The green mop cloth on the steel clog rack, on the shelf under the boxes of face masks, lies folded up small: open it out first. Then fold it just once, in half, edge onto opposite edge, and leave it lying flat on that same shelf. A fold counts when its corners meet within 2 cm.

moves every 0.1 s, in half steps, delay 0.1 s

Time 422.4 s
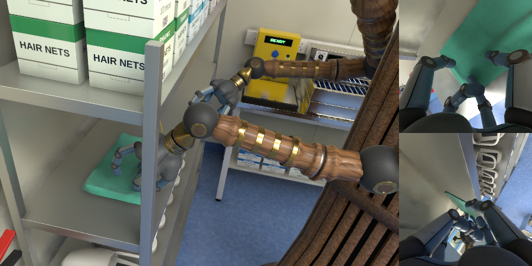C533 R519643497430559459551500414001t500534622i512500679m500554679r456500679e667578504 L475647409444582513522500597027t500572679i545500679m500526614r483500679e617600386

L496510499
L501510498
L508504499
L514500498
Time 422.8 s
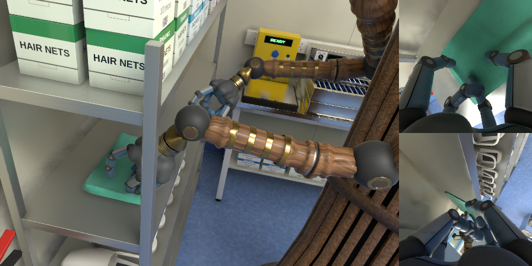C533 R519643497431559459551500414000t500534622i512500679m500554679r456500679e667578504 L472650409444582513522500597027t500572679i545500679m500526614r484500679e615599386

L518500498
L519500497
L522498496
L524498497
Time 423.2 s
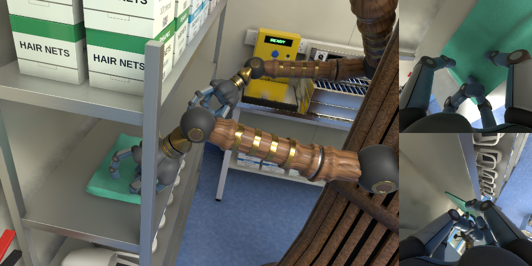C533 R519643497431559459551500414001t500534622i512500679m500554679r456500679e667578504 L476650409444582513522500598027t500572679i545500679m500526614r484500679e619601385

L527500497
L527500497
L524498497
L521500498
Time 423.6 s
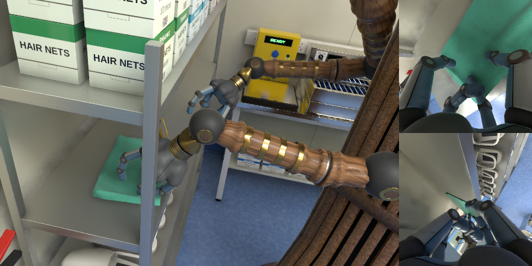C533 R519643497431559459551500414000t500534622i512500679m500554679r456500679e667578504 L481650408444582513522500597027t500572679i545500679m500526614r484500679e624604383

L516500499
L511500498
hold
hold
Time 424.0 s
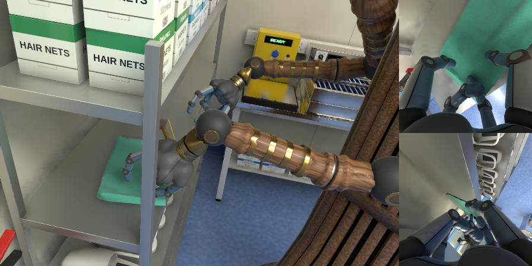C533 R519643497431559459551500414000t500534622i512500679m500554679r456500679e667578504 L484650408444582513522500597027t500572679i545500679m500526614r484500679e625605383

hold
hold
L506498499
L508500499
L513500499
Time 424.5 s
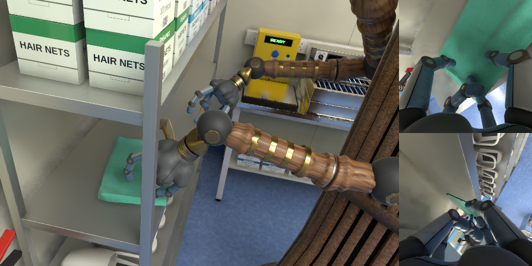C533 R519643497431559459551500414001t500534622i512500679m500554679r456500679e667578504 L485650408444582513522500597027t500572679i545500679m500526614r484500678e626606382

L514500500
L513500499
L511496498
L508488499
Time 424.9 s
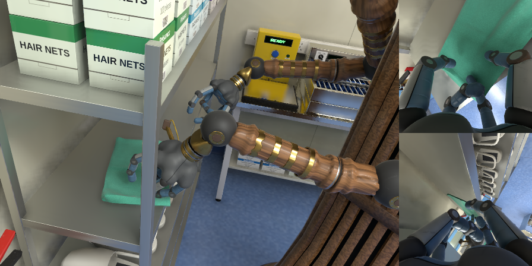C533 R519643497431559459551500414000t500534622i512500679m500554679r456500679e667578504 L487650408444582513522500597027t500572679i545500679m500526614r485500678e628607381

L506480499
L506474499500500503500
L511472498501498508500
L529482493503494517500
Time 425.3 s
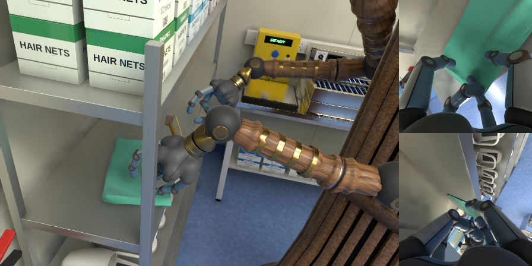C533 R519643497431559459551500414000t500534622i512500679m500554679r456500679e667578504 L488645408442580513522500598027t500572679i545500679m500526614r483500679e630608380

L548490487504492522500
L566494483504490525500
L574496481505490528500
L569502482504490529500
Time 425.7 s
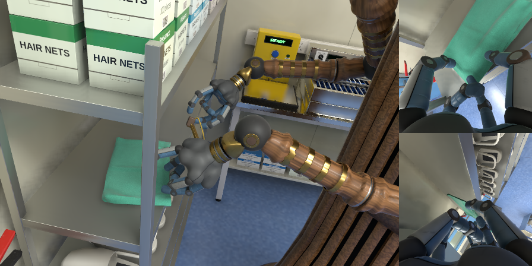C533 R519643497431559459551500414000t500534622i512500679m500554679r456500679e667578504 L501643405427568511515500599027t500572679i545500679m500526614r483500679e649616366

L559506485504490529500
L551516487502490528500
L544526489502490528500
L536532491502490528500
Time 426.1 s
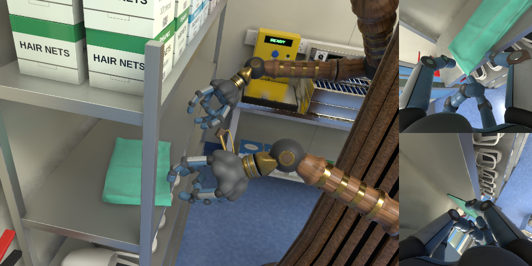C533 R519643497431559459551500414000t500534622i512500679m500554679r456500679e667578504 L512645402414551505506500600027t500572679i545500679m500526614r483500679e664618350

L531538495502492528500
L522538496500494524500
L514534498499494519500
L507526500500496514500
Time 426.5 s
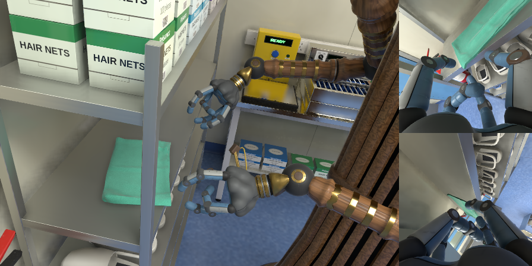C533 R519643497430559459551500414001t500534622i512500679m500554679r456500679e667578504 L516652401406535501501500600027t500572679i545500679m500526614r483500679e670618345

L503518500500498510500
hold
hold
hold
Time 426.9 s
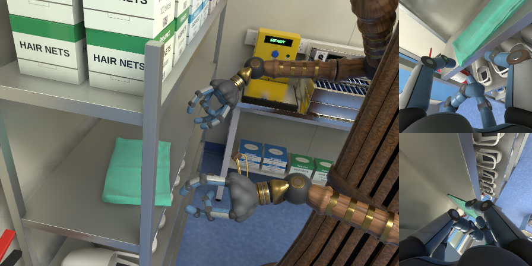C533 R519643497430559459551500414000t500534622i512500679m500554679r456500679e667578504 L516655401405531500500500600027t500572679i545500679m500526614r483500679e670618345

hold
hold
hold
L501500498
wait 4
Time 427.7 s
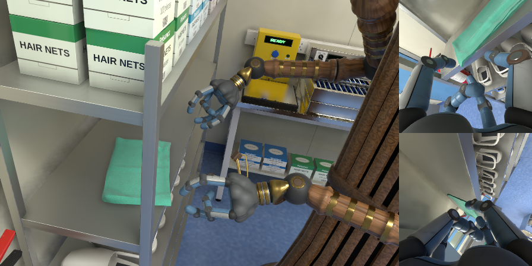C533 R519643497430559459551500414000t500534622i512500679m500554679r456500679e667578504 L516655401405531500500500600027t500572679i545500679m500526614r483500679e670618345

hold
L496500499500504500500
L488498499501510498500
L480496501500518497500
L474492502500526497500
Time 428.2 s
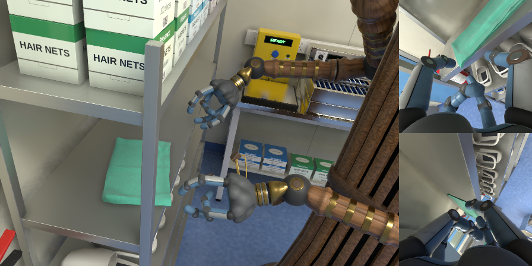C533 R519643497430559459551500414000t500534622i512500679m500554679r456500679e667578504 L514655402405532505505500600027t500572679i545500679m500526614r483500679e669618345

L472490502501526498500
L472490502501522498500
L473494503500518497500
L479494502500514497500
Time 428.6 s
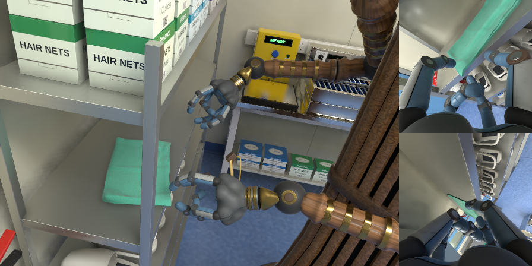C533 R519643497430559459551500414000t500534622i512500679m500554679r456500679e667578504 L508653403408533521522500597027t500572679i545500679m500526613r483500679e666618346

L487494501501508498500
L493494500
L497494500
hold
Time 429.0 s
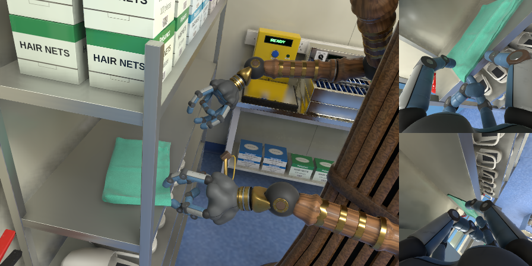C533 R519643497430559459551500414000t500534622i512500679m500554679r456500679e667578504 L505652404410534526527500596027t500572679i545500679m500526613r483500679e665618347

L501498498
hold
hold
hold
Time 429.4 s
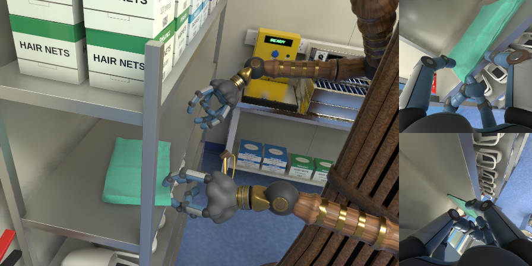C533 R519643497430559459551500414001t500534622i512500679m500554679r456500679e667578504 L504652404410534526527500596027t500572679i545500679m500526613r483500679e664618347

L501500498
L500502497
L501504496498500499500
L501504496500500497500
L501502496
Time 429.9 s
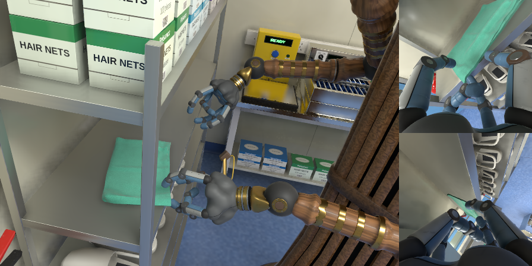C533 R519643497430559459551500414000t500534622i512500679m500554679r456500679e667578504 L504653403410535525527500596027t500572679i545500679m500526613r483500679e664618347

L500502497
hold
hold
hold
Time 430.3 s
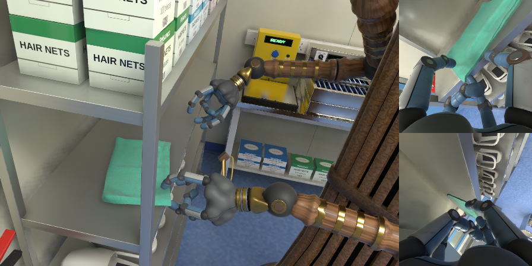C533 R519643497430559459551500414000t500534622i512500679m500554679r456500679e667578504 L504653403410535526527500596027t500572679i545500679m500526613r483500679e664618348

hold
Li490500500r508500499
Li492500502
Li492500501r507500499
Li492500501r503500500
Li490500499
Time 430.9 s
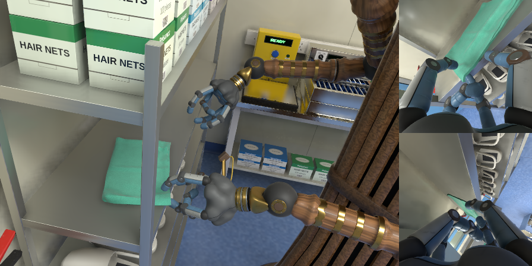C533 R519643497430559459551500414001t500534622i512500679m500554679r456500679e667578504 L504653403410535526527500596027t500572679i537500681m500526613r490500678e664618348

Li490500499
Li488500498
Li488500497
Li487500496
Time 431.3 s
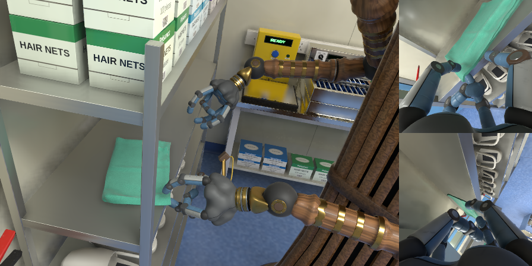C533 R519643497430559459551500414000t500534622i512500679m500554679r456500679e667578504 L504653403410535526527500596027t500572679i525500680m500526613r490500679e664618348

Li487500495
Li487500495
Li487500494
Li488500494
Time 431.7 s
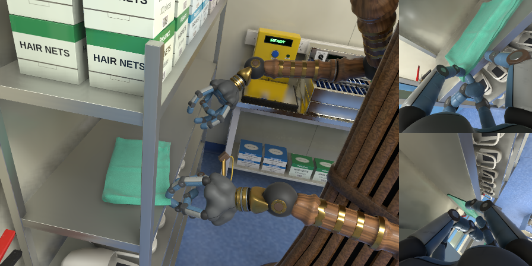C533 R519643497430559459551500414000t500534622i512500679m500554679r456500679e667578504 L504653403410535526527500596027t500572679i510500674m500526613r490500679e664618348

Li487500493
Li488500493
hold
hold
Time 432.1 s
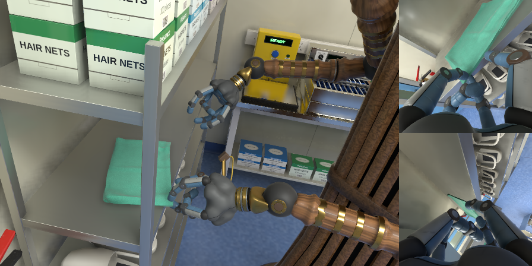C533 R519643497430559459551500414000t500534622i512500679m500554679r456500679e667578504 L504653403410535526527500596027t500572679i502500671m500526613r486500681e664618348

hold
L501498498i494500496
L501494498
L501490498
L501488498
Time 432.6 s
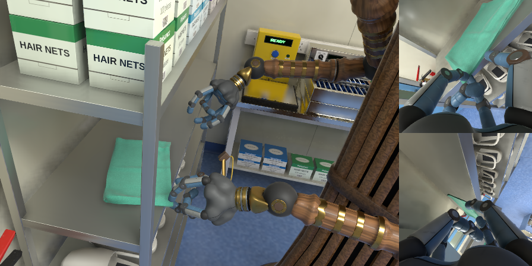C533 R519643497430559459551500414000t500534622i512500679m500554679r456500679e667578504 L504653403410535526527500596027t500572679i501500671m500526613r486500681e664618348

L501484498
L500480500498500499500
L497474500
L496472499e498502513
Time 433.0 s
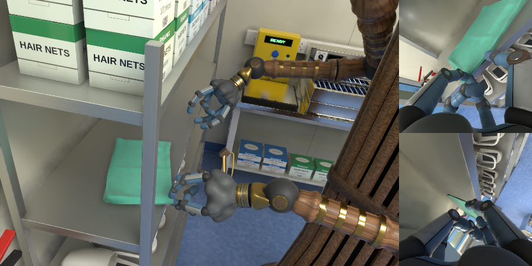C533 R519643497430559459551500414001t500534622i512500679m500554679r456500679e667578504 L504649403410536525527500596027t500572679i501500671m500526613r486500681e664618348

L496474499e500502514
L494476498
L497484500
L498490499
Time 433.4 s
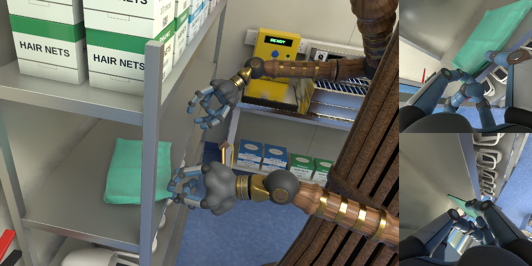C533 R519643497430559459551500414000t500534622i512500679m500554679r456500679e667578504 L502644403410536525527500596027t500572679i501500671m500526613r486500681e664618350

hold
L501496498
hold
hold
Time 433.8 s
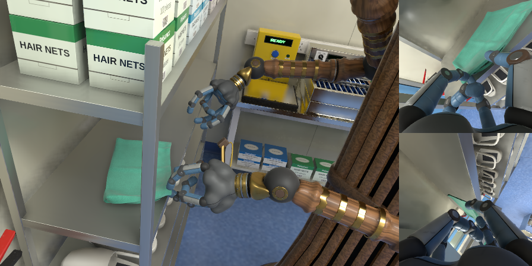C533 R519643497430559459551500414000t500534622i512500679m500554679r456500679e667578504 L502643403410536525527500596027t500572679i501500671m500526613r486500681e663618350

hold
L500498500500500497500
L497494500499500492500
L494488501496500485500
L491486499493500478500
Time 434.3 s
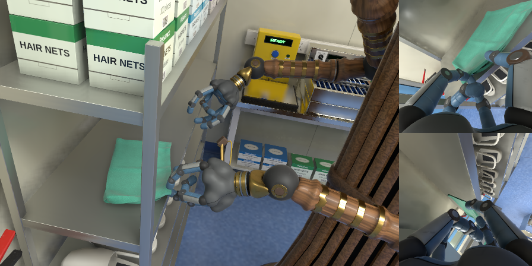C533 R519643497430559459551500414001t500534622i512500679m500554679r456500679e667578504 L501642404412540525527500596027t500572679i501500671m500526613r486500681e661618353

L490484500493500475500
L489484502492500473500
L488484504493500471500
L489484502492500473500
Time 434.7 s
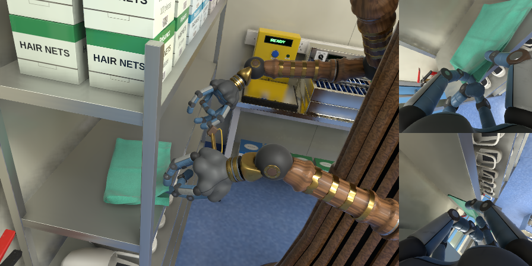C533 R519643497430559459551500414000t500534622i512500679m500554679r456500679e667578504 L500640404420555523528500596027t500572679i501500670m500526613r485500681e655617360

L492488501493500478500
L494492501495498482500
L496494499498498486500
L498496499497500491500
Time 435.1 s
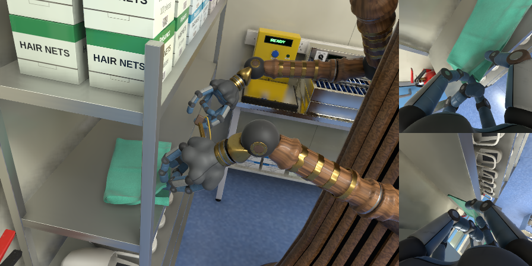C533 R519643497430559459551500414001t500534622i512500679m500554679r456500679e667578504 L497638405431570520527500596027t500572679i501500670m500526613r485500681e644614370

hold
hold
hold
hold
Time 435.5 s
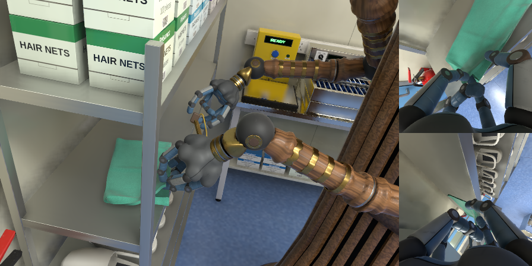C533 R519643497430559459551500414000t500534622i512500679m500554679r456500679e667578504 L497638404433572519528500596027t500572679i501500670m500526613r485500681e643614371

Lt500518500
hold
hold
hold
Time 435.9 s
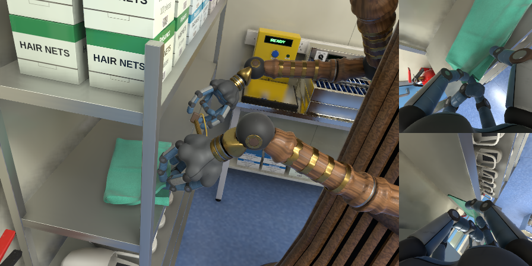C533 R519643497431559459551500414000t500534622i512500679m500554679r456500679e667578504 L497638404433572519528500596043t500589679i501500670m500526613r485500681e643614371

hold
hold
hold
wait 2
R497496493 L501496498498504503500
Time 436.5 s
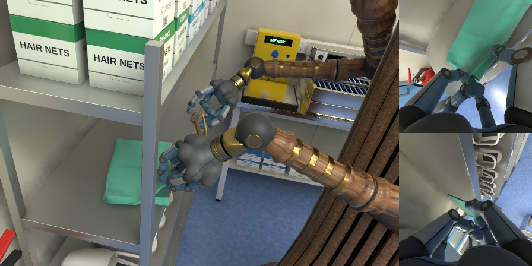C533 R519643497431559459551500414001t500534622i512500679m500554679r456500679e667578504 L497638404433572519527500596045t500590679i501500670m500526613r485500681e643614371

R491496489500500497500 L503494500494508505500
R480494479501500496500 L502492501490514508500
R472494471500500493500 L502490501485520511500
R470494467500500493500 L502490501481524513500
